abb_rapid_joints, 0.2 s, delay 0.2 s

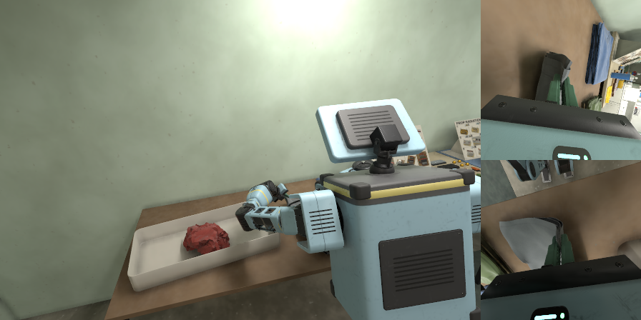R joints 105 -16 -103 97 85 -87 109, 268 126 99, 4 -14 -99, -8 99 -14, 4. L joints 76 38 -64 75 94 -45 -157, 639 158 97, 39 -66 -65, -8 -72 69, 5. Torso joints 463. Base. Camera -557 499 906, 92 -6 -40, -10 -99 -9
T_ROB_R: MoveAbsJ [104.7,-16.1,-103.5,96.5,85.4,-86.7,108.5], vmax, fine, tool0;
T_ROB_R: g_MoveTo 4.4;
T_ROB_L: MoveAbsJ [76.2,37.7,-64.0,74.9,94.4,-45.0,-156.8], vmax, fine, tool0;
T_ROB_L: g_MoveTo 5.5;
Set_torso [462.9];
Set_base [0.0,0.0,0.0];

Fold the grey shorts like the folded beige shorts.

T_ROB_R: MoveAbsJ [99.0,-17.7,-104.3,93.0,79.2,-86.3,108.1], vmax, fine, tool0;
T_ROB_R: g_MoveTo 0.0;
T_ROB_L: MoveAbsJ [77.0,37.5,-67.0,72.8,90.3,-46.8,-155.3], vmax, fine, tool0;
T_ROB_L: g_MoveTo 3.5;
Set_base [-0.1,0.0,0.0];
